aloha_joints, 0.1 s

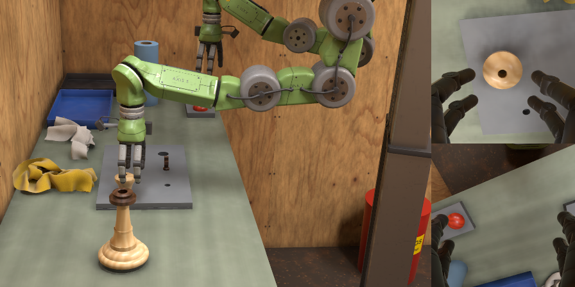R joints 4 -12 97 33 106 163 12, 504 -226 217, 0 0 -100, 0 100 0, 126, tips 18 -74 147, 18 74 147, -18 74 147, -18 -74 147. L joints 14 5 66 29 43 -124 134, 560 318 80, 0 0 -100, 24 -97 0, 67, tips 18 41 146, 18 -42 147, -18 -40 146, -18 41 147. Torso joints 756. Base. Camera 47 1624 735, 21 -90 -38, -97 -24 4
[0.247, 0.088, 1.155, 0.505, 0.758, -2.172, 2.331, 0.53, 0.018, 0.041, 0.146, 0.018, -0.042, 0.147, -0.018, -0.040, 0.146, -0.018, 0.041, 0.147, 0.069, -0.208, 1.689, 0.578, 1.856, 2.850, 0.217, 1.00, 0.018, -0.074, 0.147, 0.018, 0.074, 0.147, -0.018, 0.074, 0.147, -0.018, -0.074, 0.147, 0.756, 0.000, 0.000, 0.000]

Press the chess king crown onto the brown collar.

[0.248, 0.086, 1.141, 0.511, 0.747, -2.151, 2.317, 0.53, 0.019, 0.042, 0.146, 0.018, -0.042, 0.147, -0.018, -0.040, 0.147, -0.018, 0.040, 0.147, 0.069, -0.208, 1.689, 0.578, 1.856, 2.850, 0.217, 1.00, 0.018, -0.074, 0.147, 0.018, 0.074, 0.147, -0.018, 0.074, 0.147, -0.018, -0.074, 0.147, 0.756, 0.000, 0.000, 0.000]
